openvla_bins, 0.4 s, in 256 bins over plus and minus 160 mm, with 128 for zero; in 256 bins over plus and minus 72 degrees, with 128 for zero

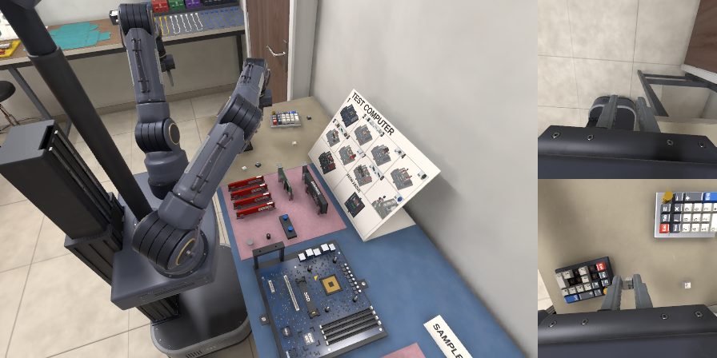R -46 -245 1100, -1 52 85, 99 -13 9, 18. L -467 -439 1271, 3 67 74, 96 -23 18, 29. Base. Camera 770, -2 -67 -74

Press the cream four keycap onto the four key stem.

106 121 135 127 78 73 36 128 128 128 128 128 128 66 128 128 128
